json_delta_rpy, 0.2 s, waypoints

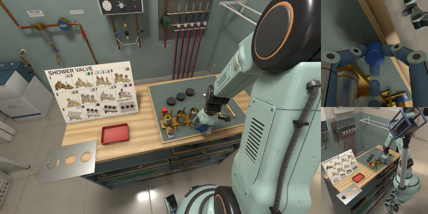R 320 -132 39, -1 0 -100, -45 89 1, 26, tips 0 -22 146, 19 11 146, -17 10 146. Base. Head -17 52. Camera 44 188 669, 59 -18 -78, -30 -96 0

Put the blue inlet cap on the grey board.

{"arm": {"position": {"x": -0.1, "y": 0.0, "z": -0.5}, "rotation": {"roll": 0.0, "pitch": -0.2, "yaw": 0.1}, "grip": 0.25, "thumb": {"thumb_x": 0.0, "thumb_y": -6.1, "thumb_z": 0.3}, "index": {"index_x": 4.9, "index_y": 3.4, "index_z": 0.6}, "middle": {"middle_x": -4.9, "middle_y": 2.6, "middle_z": 0.7}}, "base": {"forward": 0.2, "left": 0.4, "turn_left": 0.0}, "head": {"pan": 0.1, "tilt": 0.2}}
